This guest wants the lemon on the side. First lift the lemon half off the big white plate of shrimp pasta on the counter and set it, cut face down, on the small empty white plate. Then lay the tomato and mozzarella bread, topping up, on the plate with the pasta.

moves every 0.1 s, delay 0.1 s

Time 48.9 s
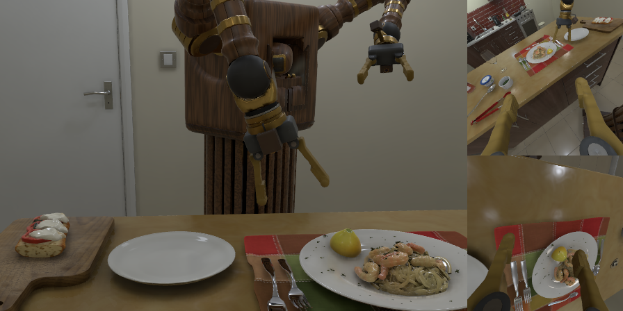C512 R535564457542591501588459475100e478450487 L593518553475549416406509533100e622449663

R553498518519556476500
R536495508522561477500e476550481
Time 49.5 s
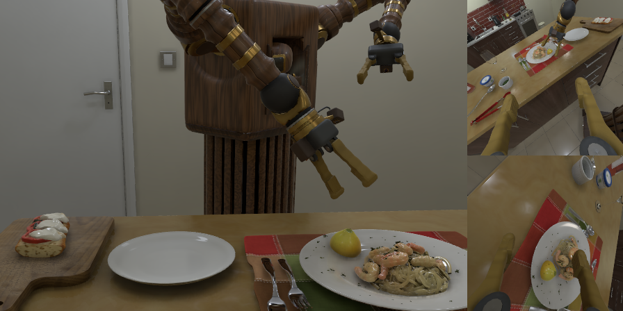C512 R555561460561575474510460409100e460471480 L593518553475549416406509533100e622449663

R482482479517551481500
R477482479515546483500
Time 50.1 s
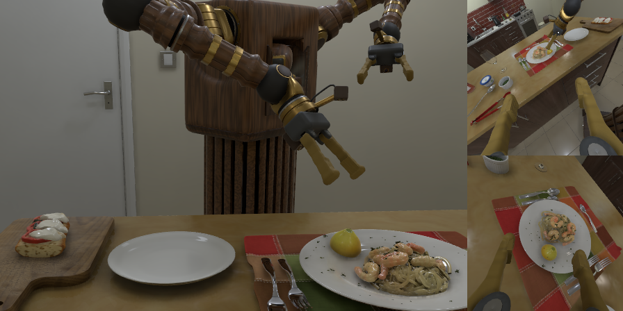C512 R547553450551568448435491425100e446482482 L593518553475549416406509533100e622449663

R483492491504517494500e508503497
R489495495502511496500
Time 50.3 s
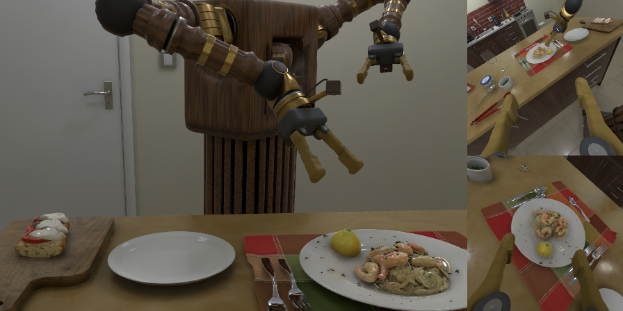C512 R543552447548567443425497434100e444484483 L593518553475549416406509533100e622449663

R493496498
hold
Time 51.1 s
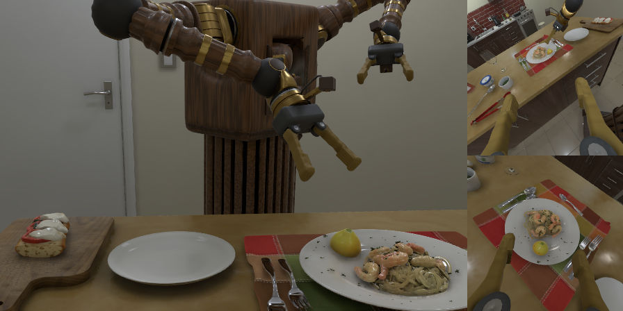C512 R542551446545567441421500439100e443484483 L593518553475549416406509533100e622449663

hold
hold
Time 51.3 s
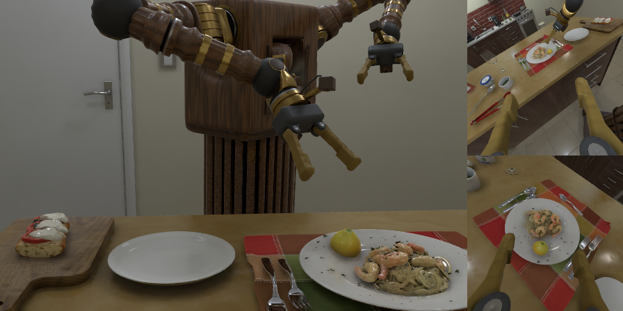C512 R541551447545567441421500439100e443485483 L593518553475549416406509533100e622449663

hold
hold
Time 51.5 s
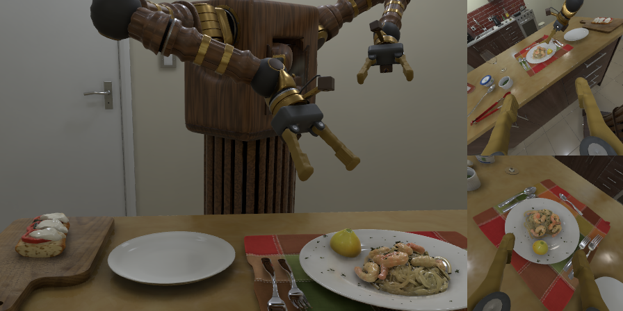C512 R541551447545567441421500439100e443485483 L593518553475549416406509533100e622449663

R500510498500500500489
R503522494500500500473
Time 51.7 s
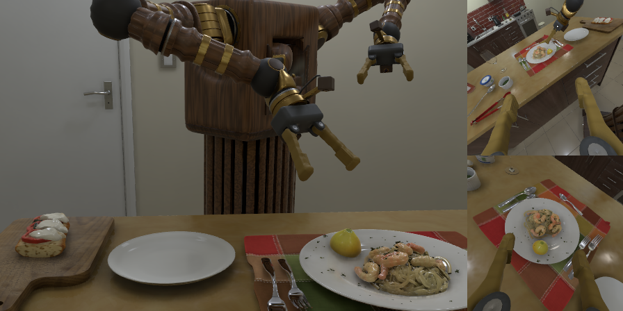C512 R541551447545567441421500439100e443485483 L593518553475549416406509533100e622449663

R506536490
R509544486500500500481
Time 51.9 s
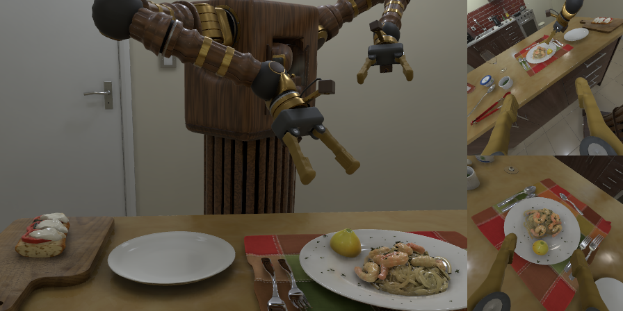C512 R542555445545567441421500439077e447485482 L593518554475549416406509533100e622449663

R509547486
R509546486
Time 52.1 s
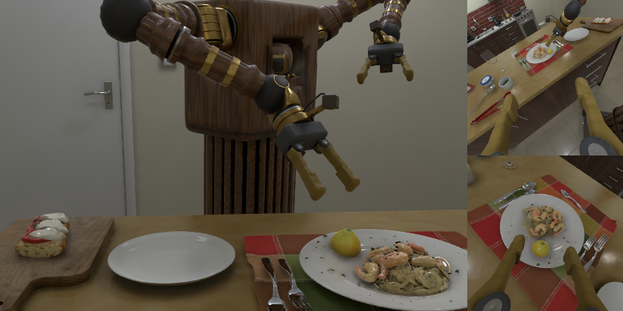C512 R544562443545567441421500439068e452487480 L593518553475549416406509533100e622449663

R507540489
R506533491
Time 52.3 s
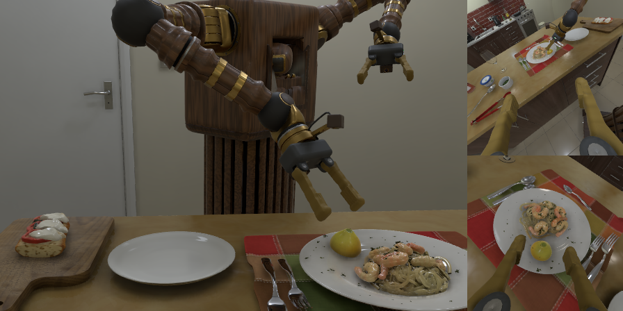C512 R546570440545567441421500439068e457489479 L593518553475549416406509533100e622449663

R504523494
R502515497
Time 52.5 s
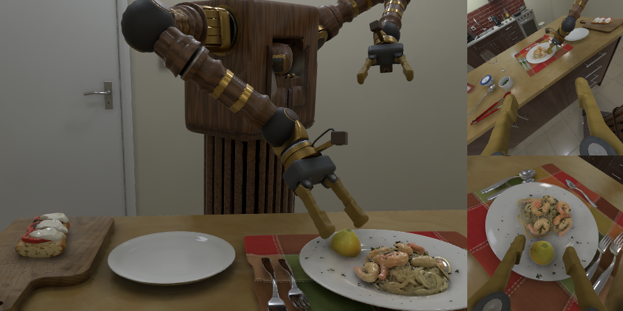C512 R547575438545567441421500439068e460491478 L593518553475549416406509533100e622449663

R500508499
hold
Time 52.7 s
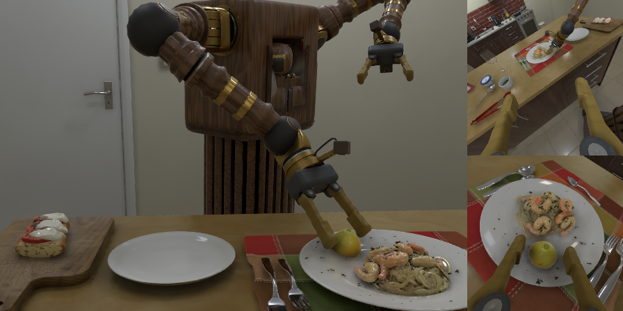C512 R547577438545567441421500439068e461492478 L593518553475549416406509533100e622449663

hold
R498500501501500500490
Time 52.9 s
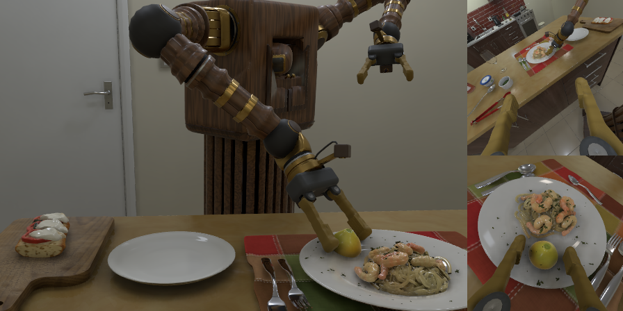C512 R548578438545567441421500439068e461492478 L593518553475549416406509533100e622449663

hold
hold
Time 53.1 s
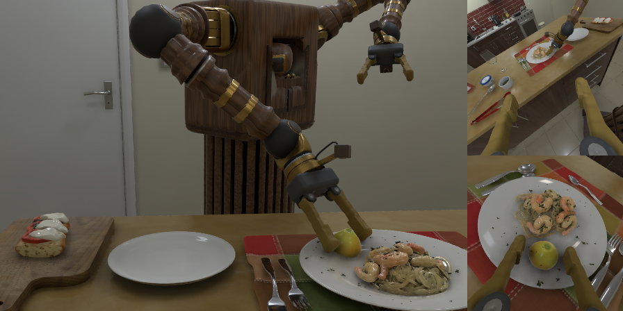C512 R548578438545567441421500439063e461492478 L593518553475549416406509533100e622449663

hold
R498499501
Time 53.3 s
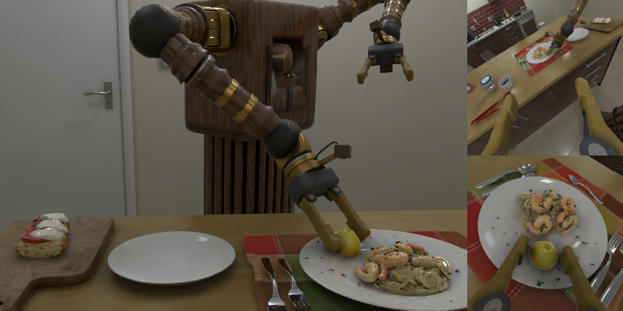C512 R548578438546567441421501439058e461492478 L593518553475549416406509533100e622449663

R498499501499500500483
hold
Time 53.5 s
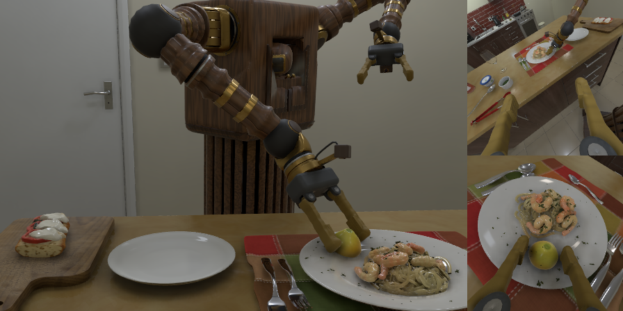C512 R548578438545567441421501439054e461492478 L593518553475549416406509533100e622449663

hold
hold
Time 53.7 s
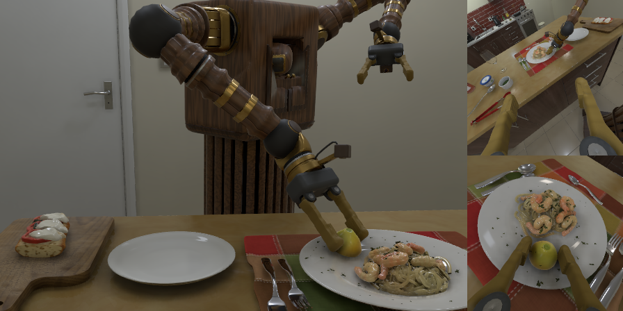C512 R548578438546567441421500439046e461492478 L593518553475549416406509533100e622449663

hold
R498499501500500500492
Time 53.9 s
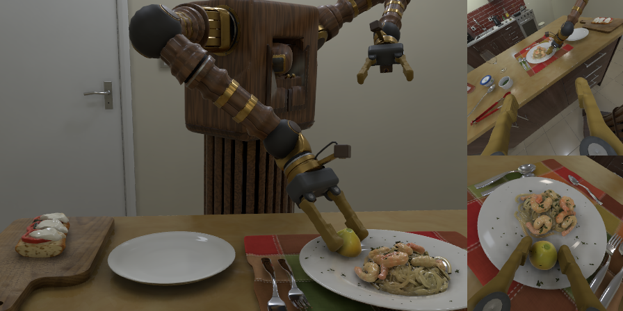C512 R548578438546567441421500439046e461493478 L593518553475549416406509533100e622449663

hold
R498500501500500501504
